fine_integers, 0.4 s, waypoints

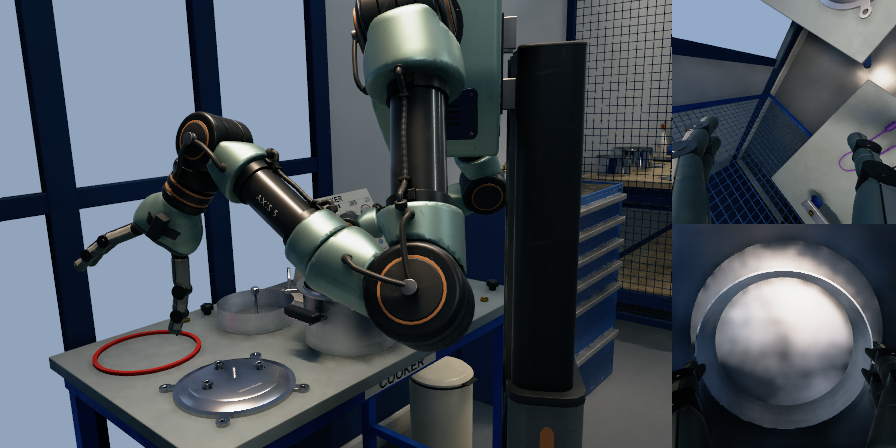R 279 -348 32, 0 0 -100, 88 47 -1, 126, tips 0 -86 138, 12 85 139, -12 85 140. L 434 284 320, 58 0 -81, -81 0 -58, 126, tips 0 75 145, 12 -74 147, -12 -74 147. Base. Camera -15 954 556, 24 -95 -20, -97 -23 -4
27938,-34782,3249,-16167,-26906,79,12610,0,-8644,13839,1151,8488,13933,-1151,8466,13955,43396,28412,31961,-18695,18633,-5945,12610,0,7511,14546,1152,-7406,14655,-1151,-7405,14655,0,0,0

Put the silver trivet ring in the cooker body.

28028,-34590,3195,-16184,-26919,24,12610,0,-6217,14794,1151,6800,14640,-1152,6756,14675,43398,28387,31959,-18695,18634,-5939,12610,0,7515,14544,1152,-7407,14654,-1151,-7407,14654,-16,-1,0
